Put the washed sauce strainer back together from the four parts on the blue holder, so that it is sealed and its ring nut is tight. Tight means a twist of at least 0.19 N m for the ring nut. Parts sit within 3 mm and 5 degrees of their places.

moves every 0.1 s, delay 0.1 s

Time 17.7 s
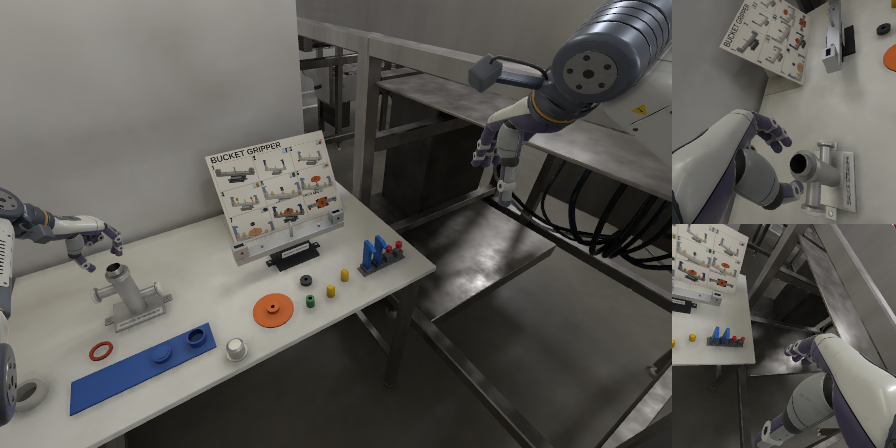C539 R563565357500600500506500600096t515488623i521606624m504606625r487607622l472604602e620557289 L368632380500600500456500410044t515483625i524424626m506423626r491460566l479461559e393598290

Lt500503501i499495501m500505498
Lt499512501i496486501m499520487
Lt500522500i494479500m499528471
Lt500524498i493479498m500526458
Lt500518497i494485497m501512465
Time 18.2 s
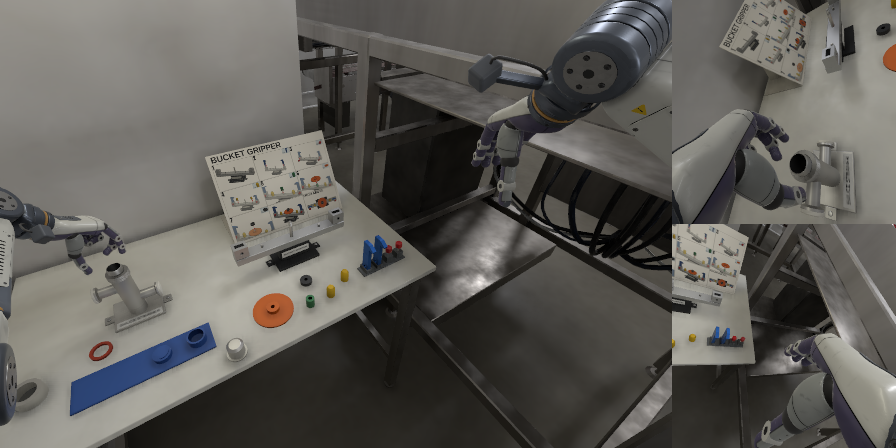C539 R563565357500600500506500600096t515488623i521606624m504606625r487607622l472604602e620557289 L368632380500600500456500410057t515499626i519406627m505449603r491460566l479461559e393598290

Li497492498m501504483
Lm501501494
Lm500500496
L499500497t500495501i500505501m500500497
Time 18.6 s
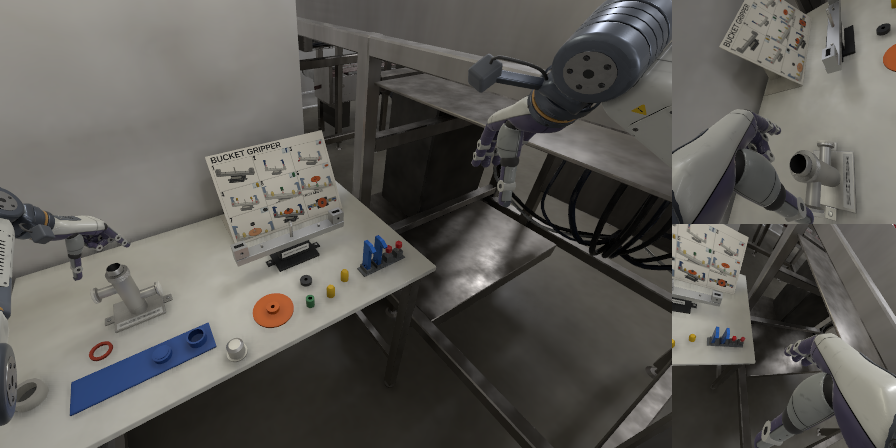C539 R563565357500600500506500600096t515488623i521606624m504606625r487607622l472604602e620557289 L368632380500600500456500410071t515512623i515396624m506457577r491460566l479461559e393598290

L495502482t500488501i500512501e497513487
L490506466t500486501i500512501
L488514460t500488497i500508498
L489523464t500490491i500508489
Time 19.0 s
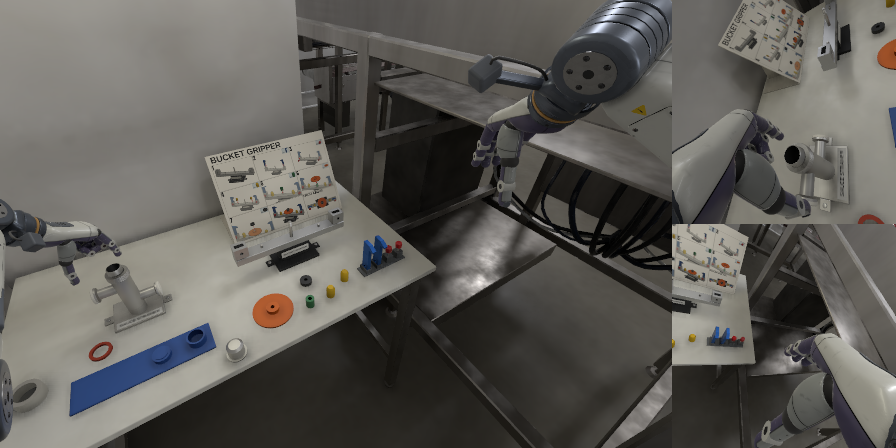C539 R563566357500600500506500600096t515488623i521606624m504606625r487607622l472604602e620557288 L366633371499600500456500410051t515499624i515409626m506457575r491460566l479461559e391606280

L492533471t500490488i500510485
L493540476t500497495i500503492
L495545480t500496493i500502494
L495546481t500496497i500503499m500500499r500499499l500500499
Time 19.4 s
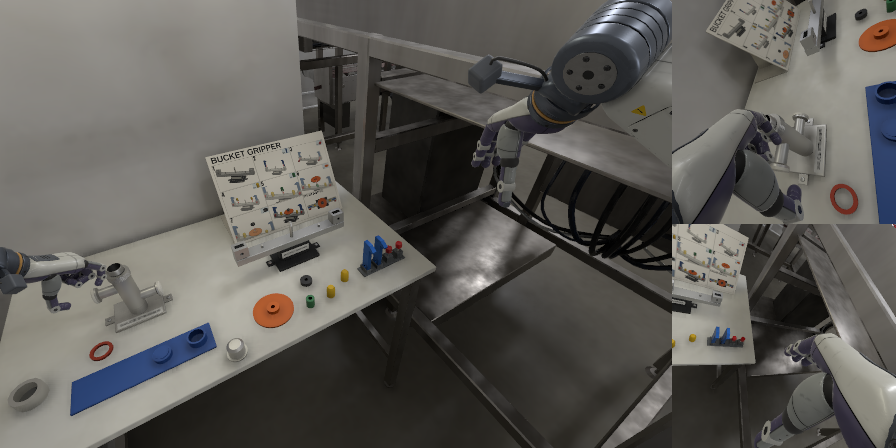C539 R563566357500600500506500600096t515488623i521606624m504606625r487607622l472604602e620557289 L363647360500600500456500410037t515489615i515418614m506457575r491460566l479461559e391613270

L495547482t500498496i500501499r500499500l501500500
L495545483t500497498i500502500m500500499r500500499l500500499
L497542488t500501498i500499498m500500501r499500500l500500501
L498536493t500501499m500500501
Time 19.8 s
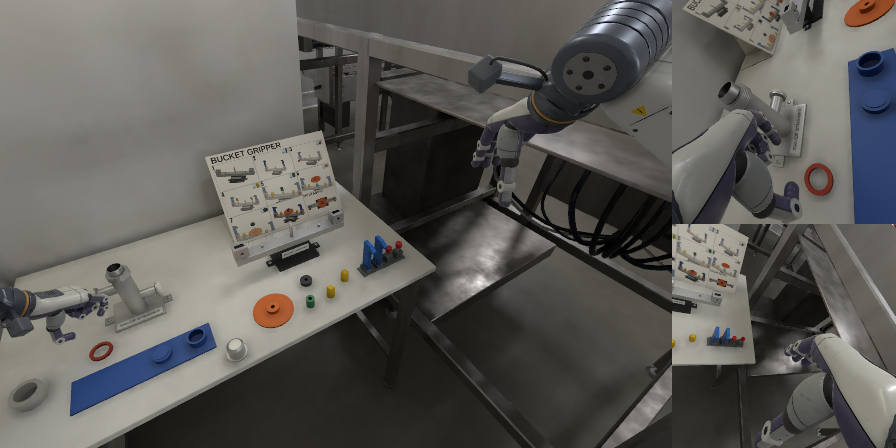C539 R563566357500600500506500600096t515488623i521606624m504606625r487607622l472604602e620557289 L361665353500600500456500410032t515485610i515421612m506457574r491460566l479461559e393618266

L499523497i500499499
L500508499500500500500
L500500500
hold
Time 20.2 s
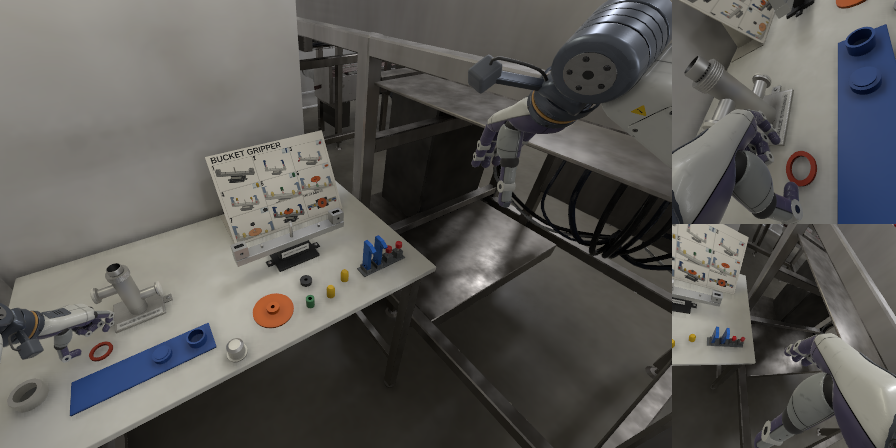C539 R563566357500600500506500600096t515488623i521606624m504606625r487607622l472604602e620557289 L360673351500600500456500410033t515487609i515420610m506457575r490460566l479461560e394619266

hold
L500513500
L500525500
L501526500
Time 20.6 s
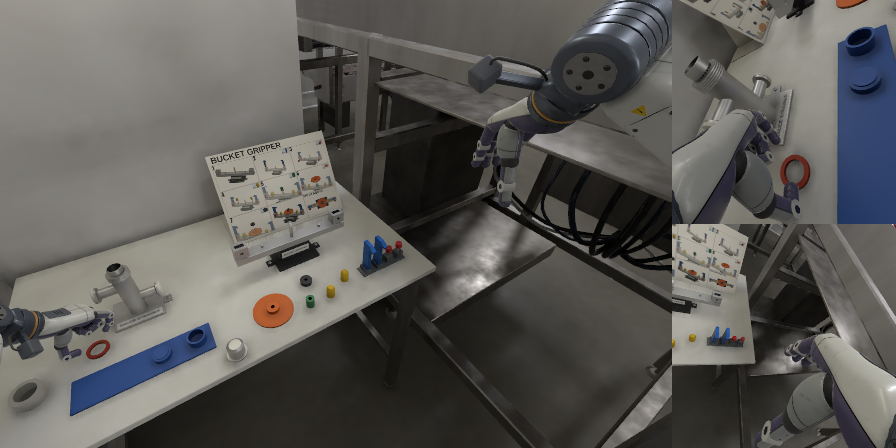C539 R563566357500600500506500600096t515488623i521606624m504606625r487607622l472604602e620557289 L360676351500600500456500410033t515487609i515420610m506457575r490460566l479461560e394619267

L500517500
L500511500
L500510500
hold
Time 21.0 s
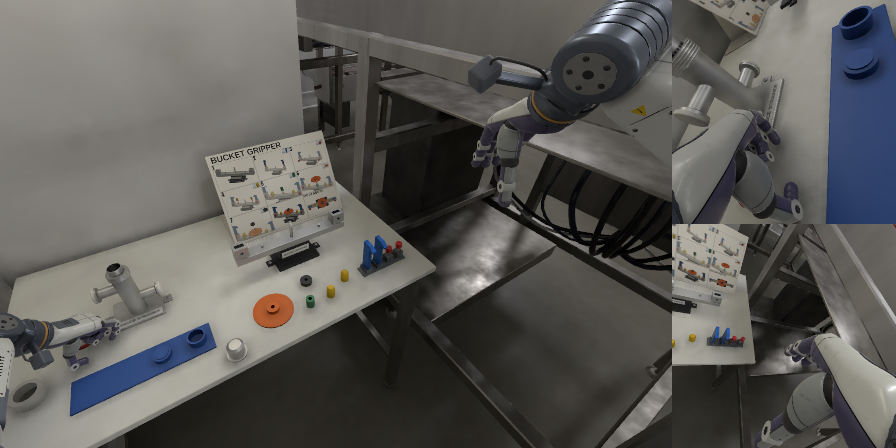C539 R563566357500600500506500600096t515488623i521606624m504606625r487607622l472604602e620557289 L360683351500600500456500410033t515487609i515420610m506457575r490460566l479461560e395619269

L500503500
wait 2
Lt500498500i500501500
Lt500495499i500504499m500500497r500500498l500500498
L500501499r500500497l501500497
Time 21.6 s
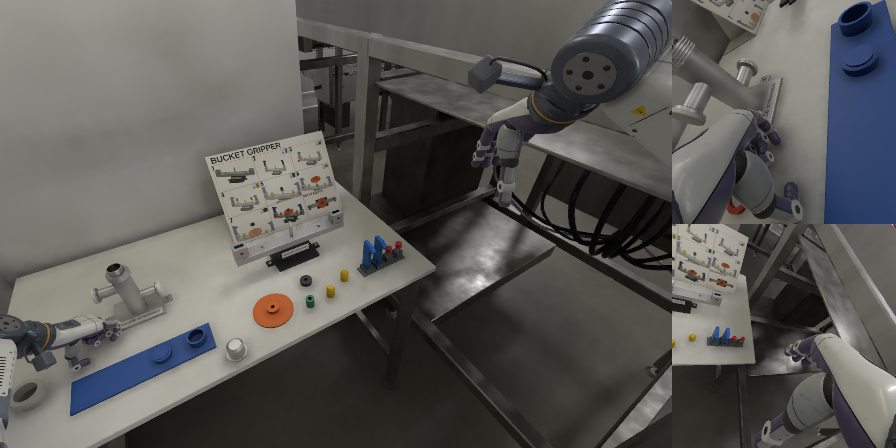C539 R563566357500600500506500600096t515488623i521606624m504606625r487607622l472604602e620557289 L360683352500600500456500410032t515486609i516421610m506457575r490460566l479461560e395619269

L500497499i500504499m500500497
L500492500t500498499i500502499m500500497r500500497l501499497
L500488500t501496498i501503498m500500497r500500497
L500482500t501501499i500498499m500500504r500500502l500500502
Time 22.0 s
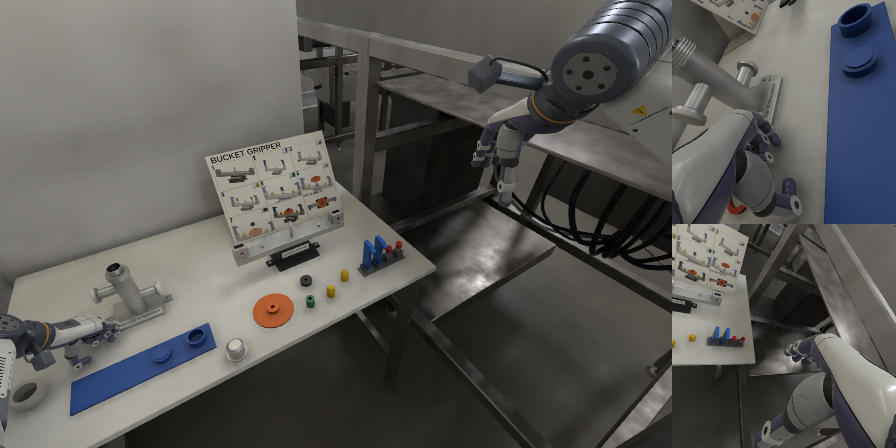C539 R563566357500600500506500600096t515488623i521606624m504606625r487607622l472604602e620557289 L360681351500600500456500410025t515481608i516425608m506457570r490460562l479460556e395619268

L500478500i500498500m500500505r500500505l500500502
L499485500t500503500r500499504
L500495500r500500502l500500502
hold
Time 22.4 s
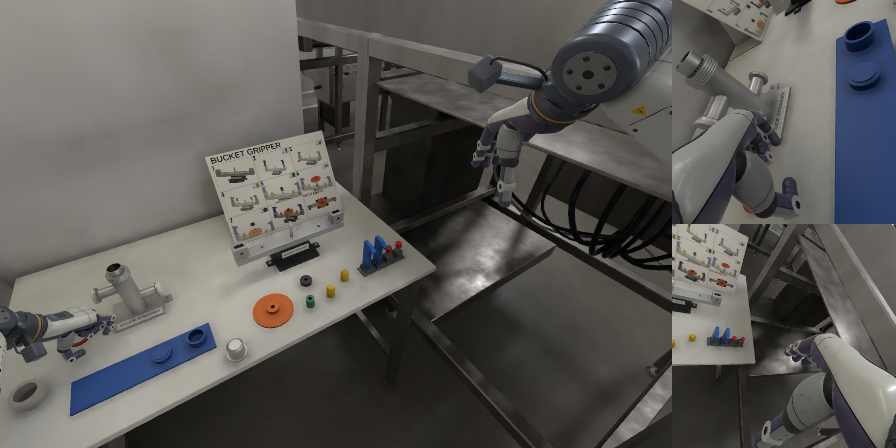C539 R563566357500600500506500600096t515488623i521606624m504606625r487607622l472604602e620557289 L360675351500600500456500410027t516483607i516424608m506457574r490460566l479460558e394619266

hold
L496480501500494500500t499504503i499496503l500501501
L492460503500488500500
L488450505500485500500
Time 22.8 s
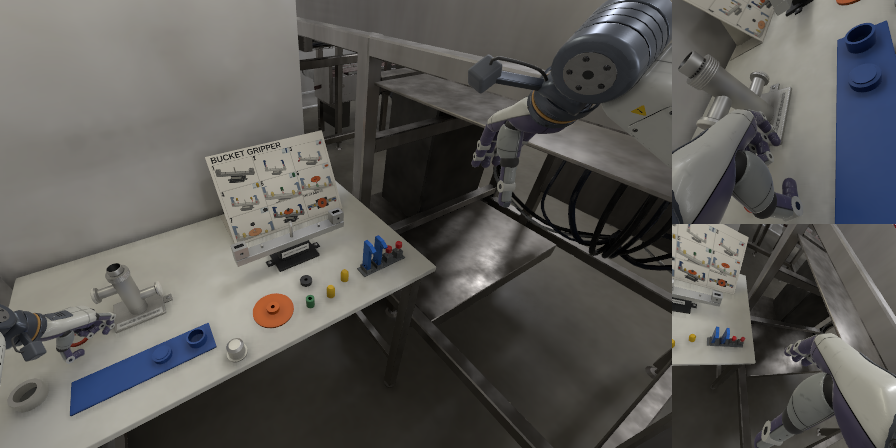C539 R563566357500600500506500600096t515488623i521606624m504606625r487607622l472604602e620557288 L359670352500600500461500408031t516485608i516421610m506457575r490460566l478461560e393619264

L488455505500485500500
L486466507500485500500
L484480508500485500500
L480500510500485500500
